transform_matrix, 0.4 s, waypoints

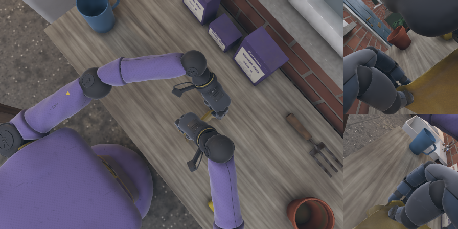R 546 -55 163, -1 0 -100, 0 100 0, 0, tips 16 25 105, 26 39 106, 7 39 106. L 656 -73 163, 2 -20 -98, -10 98 -20, 0, tips 17 -25 105, 26 -40 106, 7 -40 106. Camera 472 -88 1041, 8 11 -99, 77 -64 -1
right matrix: -1.000 0.004 -0.006 0.546 0.004 1.000 -0.002 -0.055 0.006 -0.002 -1.000 0.163; gripper: 0.000; thumb: 0.016 0.025 0.105; index: 0.026 0.039 0.106; middle: 0.007 0.039 0.106
left matrix: -0.995 -0.096 0.021 0.656 -0.098 0.976 -0.195 -0.073 -0.002 -0.196 -0.981 0.163; gripper: 0.000; thumb: 0.017 -0.025 0.105; index: 0.026 -0.040 0.106; middle: 0.007 -0.040 0.106

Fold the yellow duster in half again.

right matrix: -1.000 0.004 -0.006 0.547 0.004 1.000 -0.002 -0.053 0.006 -0.002 -1.000 0.162; thumb: 0.018 0.036 0.102; index: 0.026 0.032 0.102; middle: 0.007 0.036 0.104
left matrix: -0.995 -0.096 0.021 0.655 -0.099 0.976 -0.195 -0.071 -0.002 -0.196 -0.981 0.162; thumb: 0.018 -0.038 0.102; index: 0.026 -0.032 0.101; middle: 0.007 -0.036 0.104
